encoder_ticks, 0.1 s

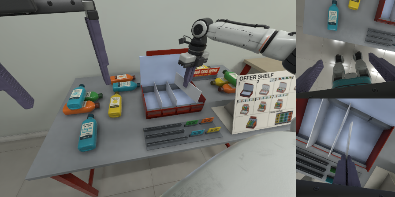R joints 108 69 -106 84 97 -92 19, 471 -464 188, 0 1 -100, -7 -100 -1, 2. L joints 126 10 -85 83 125 -105 78, 373 -1 412, 0 0 -100, 0 -100 0, 128. Torso joints 357. Base. Head -30 43. Camera 142 -41 551, 63 -37 -68, -50 -87 0
3276,2829,844,3004,3150,1006,2260,2,3483,2167,1082,2987,3466,858,2939,128,357,0,0,2048,1706,2538

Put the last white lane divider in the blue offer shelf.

3300,2795,798,2912,3164,1020,2293,0,3485,2165,1084,2981,3468,854,2937,128,354,0,0,2048,1706,2538
